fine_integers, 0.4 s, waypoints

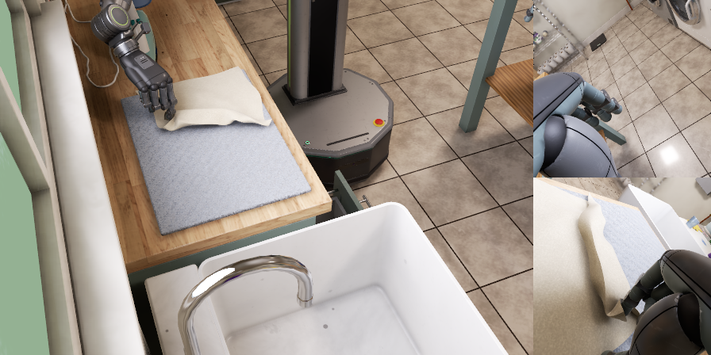R 535 -739 899, 17 -6 -98, 84 54 11, 28, tips 18 24 148, 18 87 149, 7 52 88, -11 48 79, -26 47 71. L 729 265 1006, 0 0 -100, -100 0 0, 114, tips 18 13 147, 25 -124 148, 5 -124 149, -15 -125 145, -33 -123 122. Camera 1721 -848 1879, -64 21 -73, 34 94 -3
53487,-73931,89936,14275,25980,379,2786,1777,2360,14832,1815,8692,14945,735,5159,8837,-1147,4824,7895,-2558,4666,7116,72892,26507,100563,22212,-22216,-45,11420,1789,1258,14702,2510,-12407,14843,479,-12448,14911,-1495,-12533,14464,-3344,-12295,12239

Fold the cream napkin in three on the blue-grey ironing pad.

53666,-73633,89838,14272,25990,372,1876,1777,2960,14832,1815,8092,14945,723,5152,8879,-1151,4830,7815,-2503,4724,7070,72876,26507,100575,22215,-22217,-30,11420,1789,1258,14702,2510,-12407,14843,479,-12447,14911,-1495,-12533,14464,-3344,-12294,12240
